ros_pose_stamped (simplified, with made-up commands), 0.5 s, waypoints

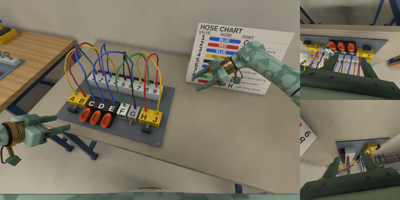R 554 -214 129, 2 71 -70, -100 2 -1, 66. L 358 335 119, 61 -37 -70, 52 85 0, 66. Base. Head 0 53. Camera 116 0 583, 60 0 -80, 0 -100 0
right_pose: {position: {x: 0.5541, y: -0.2145, z: 0.1292}, orientation: {x: -0.646, y: 0.659, z: 0.268, w: 0.278}}
right_gripper: {position: 0.0658}
left_pose: {position: {x: 0.3576, y: 0.3346, z: 0.1185}, orientation: {x: 0.250, y: 0.888, z: -0.105, w: 0.372}}
left_gripper: {position: 0.0658}
base: {forward: 0.0000, left: 0.0000, turn_left: 0.000}
head: {pan: -0.001, tilt: 0.928}

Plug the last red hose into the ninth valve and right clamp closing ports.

finished: true
